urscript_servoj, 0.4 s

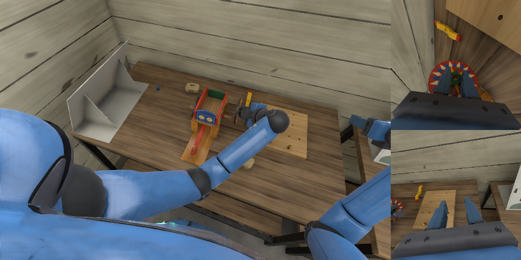R joints 25 25 125 28 -99 163, 602 -344 256, 81 14 -57, 17 -98 0, 42. L joints -36 31 84 -46 -94 128, 640 10 108, 61 45 -65, -71 -7 -70, 27. Torso joints 576. Base. Head 21 55. Camera 98 25 691, 53 21 -82, 36 -93 0
servoj([0.4370, 0.4375, 2.1829, 0.4968, -1.7331, 2.8483]) # right
rq_move(142) # right
servoj([-0.6242, 0.5480, 1.4718, -0.8053, -1.6452, 2.2311]) # left
rq_move(183) # left
set_torso([0.576])
set_base([0.000, 0.000, 0.0000])
set_head([0.3674, 0.9612])

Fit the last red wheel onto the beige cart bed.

servoj([-0.6548, 0.4765, 1.4362, -0.8768, -1.6009, 2.2721]) # left
rq_move(255) # left
set_base([0.000, 0.000, 0.0001])
